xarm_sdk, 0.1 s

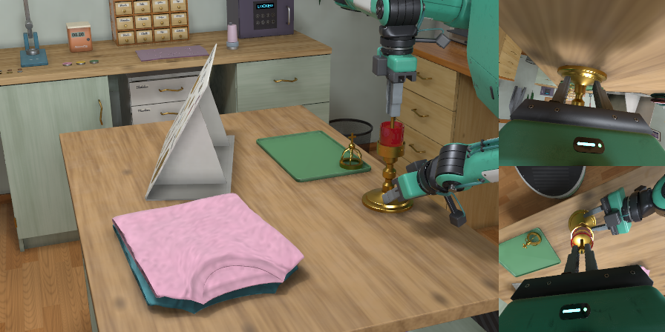R 398 250 216, 0 0 -100, -18 98 0, 12. L 381 282 33, 36 -71 -61, 89 46 0, 45. Camera 639 1604 646, 4 -92 -38, -100 -4 -2
right.set_servo_cartesian([397.7, 249.8, 215.7, -180.0, -0.1, -169.7])
right.set_gripper_position(92)
left.set_servo_cartesian([380.8, 282.2, 32.7, 179.7, 52.7, 116.9])
left.set_gripper_position(349)

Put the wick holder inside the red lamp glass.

right.set_servo_cartesian([397.8, 250.6, 209.7, -179.9, -0.1, -169.7])
right.set_gripper_position(71)
left.set_servo_cartesian([380.7, 283.0, 25.8, 179.7, 51.9, 116.8])
left.set_gripper_position(348)
